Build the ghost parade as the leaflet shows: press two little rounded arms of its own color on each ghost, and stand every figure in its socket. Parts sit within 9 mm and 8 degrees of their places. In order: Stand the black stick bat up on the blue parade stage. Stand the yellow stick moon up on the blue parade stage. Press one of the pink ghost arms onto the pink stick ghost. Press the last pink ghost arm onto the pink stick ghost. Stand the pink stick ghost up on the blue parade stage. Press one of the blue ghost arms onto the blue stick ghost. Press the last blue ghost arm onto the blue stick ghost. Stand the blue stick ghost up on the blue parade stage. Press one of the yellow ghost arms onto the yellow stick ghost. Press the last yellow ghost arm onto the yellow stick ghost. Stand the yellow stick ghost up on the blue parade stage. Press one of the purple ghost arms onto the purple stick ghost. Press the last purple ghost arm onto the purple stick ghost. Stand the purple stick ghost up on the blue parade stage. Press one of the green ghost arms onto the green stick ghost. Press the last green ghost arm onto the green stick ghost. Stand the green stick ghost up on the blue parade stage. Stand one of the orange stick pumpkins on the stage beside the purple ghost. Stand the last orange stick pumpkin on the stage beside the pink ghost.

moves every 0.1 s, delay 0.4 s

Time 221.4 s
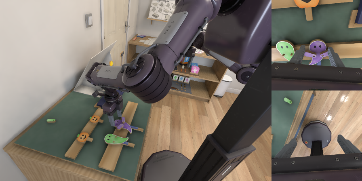C534 R583589457500600500594500533110e650565404 L489636373519598494536499593060e511539319

L501500499500500500500
hold
hold
hold
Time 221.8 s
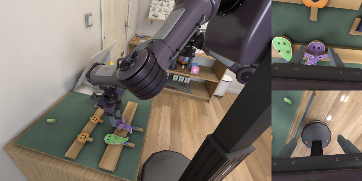C534 R583589457500600500594500533110e650565404 L489637374520598495522500597060e508536319

L502500500
L502501500
L502503500
L502504500
L503504499
L502504499
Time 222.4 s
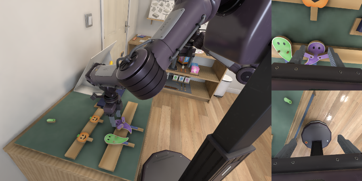C534 R583589457500600500594500533110e650565404 L489637374520598495523500597060e508536319

L502504499500501500500
L502504500
L503504499
L503503499
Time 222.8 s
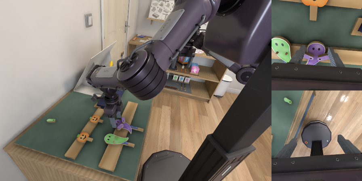C534 R583589457500600500594500533110e650565404 L490639374520598495523500597060e508537320

hold
hold
L501499500500500500460
L501499500500500500460
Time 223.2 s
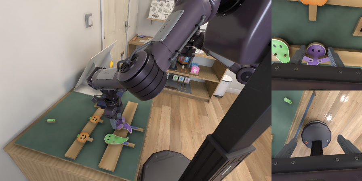C534 R583589457500600500594500533110e650565404 L490641374520598495524500597060e508538320

L501499499500500500460
L501499499500500500460
L501499500500500501490
L501499500500500501490
L501499499500500500490
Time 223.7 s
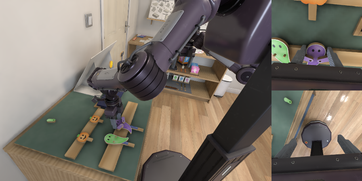C534 R583589457500600500594500533110e650565404 L491641374520598495524500597051e509538321

hold
hold
hold
hold
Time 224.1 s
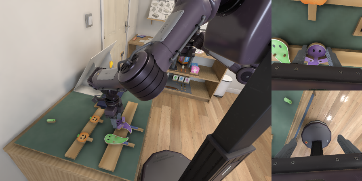C534 R583589457500600500594500533110e650565404 L491641374520598495524500597050e509538320

L501497500
L501495499
L501492499
L501490500
L501488501e496494497
L500487503501500501500e492490497
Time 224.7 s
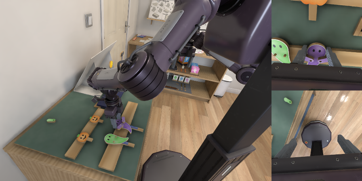C534 R583589457500600500594500533110e650565404 L490641374520598495524500597050e509538320

L499482511501500504500e490488497
L499477520501499507500e492491499
L497476530502500511500
L496478536503500514500
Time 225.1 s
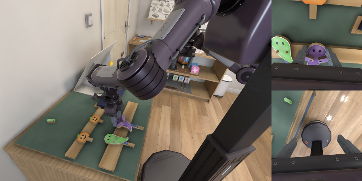C534 R583589457500600500594500533110e650565404 L490637374520598495524500597050e508536319

L496480540503500515500
L496480541503500515500
L497481541504500515500
L497481540504500515500
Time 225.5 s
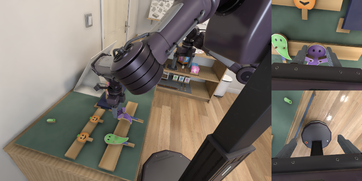C534 R583589457500600500594500533110e650565404 L489628383509600498523500597050e505532319

L499480541503500515500e502521524
L501480542503500516500e504523527
L502481543504500516500
L503481543504500516500
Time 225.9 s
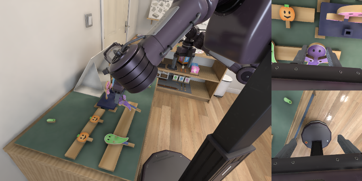C534 R583589457500600500594500533110e650565404 L488620401487599503523500597050e503536324

L504482542503500516500
L506483542503500516500
L506484542504500516500
L507485542504500516500
